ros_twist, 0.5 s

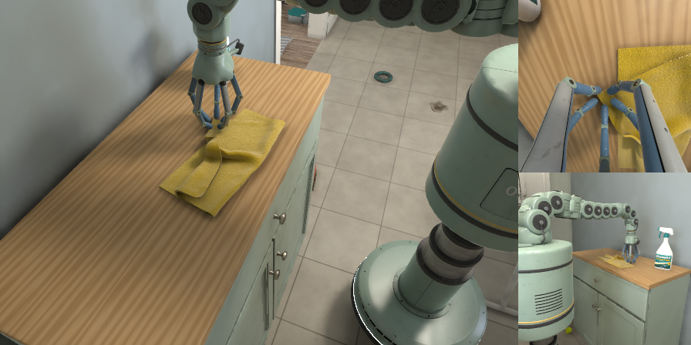R 104 -675 921, 1 -9 -100, 93 36 -3, 27, tips 0 -20 191, 17 -6 190, 11 15 190, -12 16 191, -19 -6 191. Camera 703 -299 1484, -62 -27 -74, -38 93 -3

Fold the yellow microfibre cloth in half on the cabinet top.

twist: {linear: {x: -0.001, y: 0.000, z: 0.000}, angular: {x: 0.00, y: 0.00, z: 0.00}}
gripper: {position: 0.018}
thumb: {thumb_x: 0.000, thumb_y: 0.009, thumb_z: -0.001}
index: {index_x: -0.009, index_y: 0.003, index_z: 0.001}
middle: {middle_x: -0.005, middle_y: -0.008, middle_z: 0.001}
ring: {ring_x: 0.007, ring_y: -0.009, ring_z: 0.000}
little: {little_x: 0.010, little_y: 0.005, little_z: 0.000}
